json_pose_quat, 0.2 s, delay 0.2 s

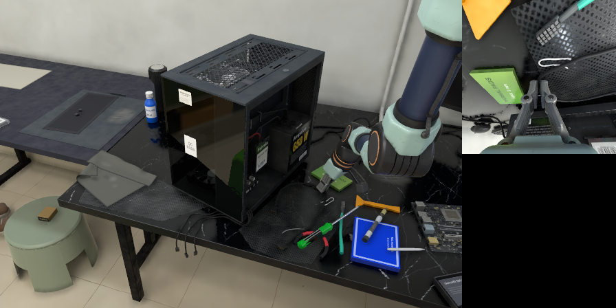R 256 292 22, 3 34 -94, -100 8 0, 5. Base. Camera -587 -169 789, 57 59 -58, 73 -69 1
{"arm": {"position": [0.256, 0.292, 0.022], "rotation": [0.128, -0.667, 0.725, 0.117], "gripper": 0.005}, "base": [0.000, 0.000, 0.000]}

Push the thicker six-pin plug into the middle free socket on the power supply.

{"arm": {"position": [0.256, 0.290, 0.022], "gripper": 0.021}}
